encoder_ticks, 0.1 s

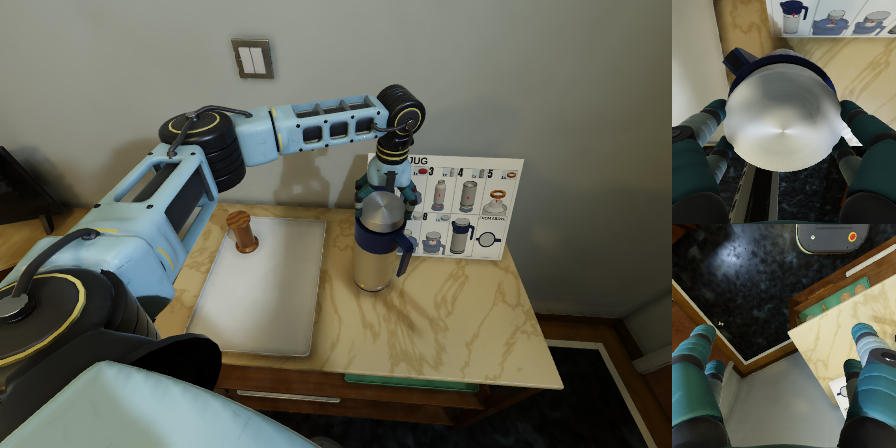R joints -8 115 21 125 118 -86 -50, 365 -303 418, 0 0 -100, 0 100 0, 112, tips 19 -66 131, 19 66 131, -19 66 131, -19 -66 131. L joints 84 39 -84 78 -95 90 -21, 557 215 283, 0 0 -100, 49 -87 0, 89, tips 19 52 131, 19 -53 131, -19 -53 131, -19 52 132. Torso joints 800. Base. Head 34 48. Camera 119 44 738, 55 38 -74, 56 -83 0
1961,3360,2291,3466,3387,1074,1480,112,19,-66,131,19,66,131,-19,66,131,-19,-66,131,2998,2490,1088,2937,965,3075,1805,89,19,52,131,19,-53,131,-19,-53,131,-19,52,132,800,0,0,2048,2435,2593

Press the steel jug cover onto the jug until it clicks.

1961,3359,2290,3466,3387,1074,1480,112,19,-66,131,19,66,131,-19,66,131,-19,-66,131,2993,2488,1085,2933,961,3068,1802,74,18,24,130,21,-8,126,-17,-8,126,-17,9,127,800,0,0,2048,2435,2593
